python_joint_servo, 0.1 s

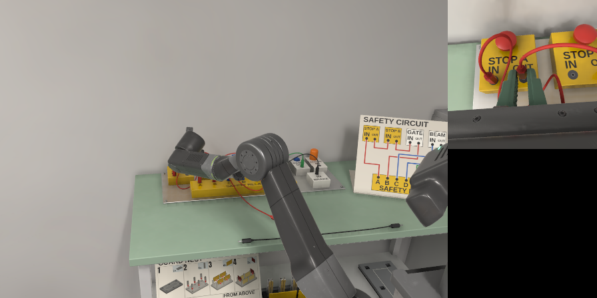R joints -33 48 56 -35 42 52, 777 304 919, 70 0 -72, 0 -100 0, 13. Torso joints 275. Base. Camera -498 411 1575, 89 -17 -41, -18 -98 2
arm.servo_j([-0.580, 0.842, 0.969, -0.605, 0.740, 0.910])
arm.gripper.move(0.013)
torso.move(0.275)
base.move(0.000, 0.000, 0.000)

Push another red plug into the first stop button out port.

arm.servo_j([-0.579, 0.846, 0.978, -0.612, 0.729, 0.920])
arm.gripper.move(0.000)
